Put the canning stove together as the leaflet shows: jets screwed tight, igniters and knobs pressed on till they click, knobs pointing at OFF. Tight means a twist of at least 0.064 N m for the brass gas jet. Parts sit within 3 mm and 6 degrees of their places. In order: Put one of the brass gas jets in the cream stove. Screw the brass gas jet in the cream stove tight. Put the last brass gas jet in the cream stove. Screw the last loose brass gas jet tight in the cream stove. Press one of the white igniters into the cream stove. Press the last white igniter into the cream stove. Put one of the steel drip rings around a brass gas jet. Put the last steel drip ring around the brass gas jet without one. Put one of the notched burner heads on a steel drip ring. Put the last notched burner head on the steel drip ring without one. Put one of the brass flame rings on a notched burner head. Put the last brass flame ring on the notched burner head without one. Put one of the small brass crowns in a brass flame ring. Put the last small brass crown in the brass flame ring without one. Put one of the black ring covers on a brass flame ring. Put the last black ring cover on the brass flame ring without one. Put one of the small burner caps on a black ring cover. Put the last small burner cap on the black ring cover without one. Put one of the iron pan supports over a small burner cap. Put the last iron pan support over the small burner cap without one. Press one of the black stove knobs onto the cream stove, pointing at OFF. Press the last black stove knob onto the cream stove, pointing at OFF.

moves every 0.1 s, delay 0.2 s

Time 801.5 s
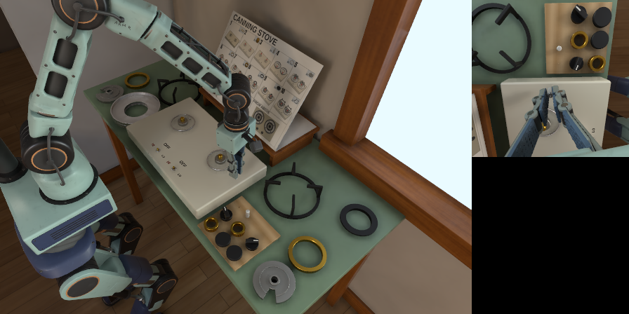C549 R500688412500600500454500411010e430565406

R489504543501467500500
R493509530501479500500
R497514517501489500500
R499516507
R500511502
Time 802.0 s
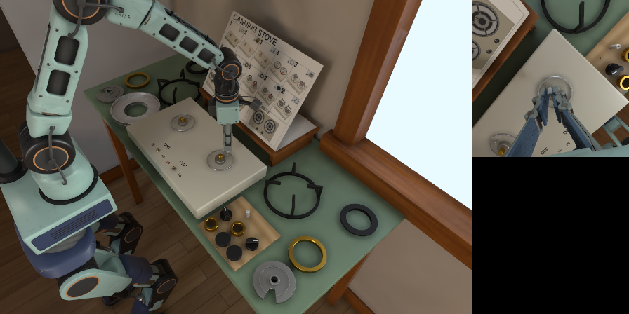C549 R495690434500600500513500401010e430566410

hold
R500500499500500500500
hold
hold
R500501499
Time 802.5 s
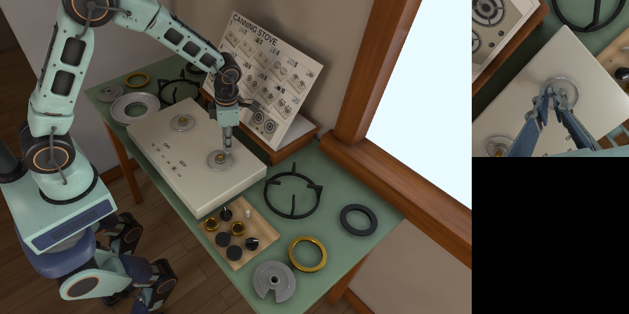C549 R495693435500600500515500401010e431567411

R501502498
R501504498
R500505500
R500506500
R500506500
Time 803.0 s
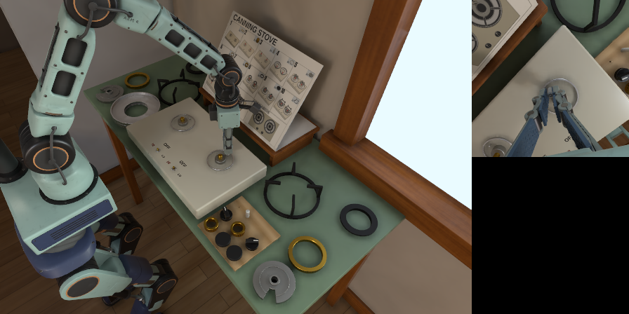C549 R495695435500600500515500401010e432568411

R500506500
R500506500
hold
R500504499
hold
